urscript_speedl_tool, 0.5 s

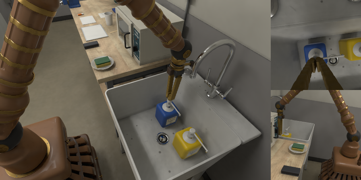R 202 717 633, -1 100 0, 39 0 -92, 0. Camera 1531, -1 72 69, 100 1 0

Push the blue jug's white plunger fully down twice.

speedl(in_tool([0.000, -0.002, 0.060, 0.00, 0.00, 0.00]), a=5)
rq_move(255)
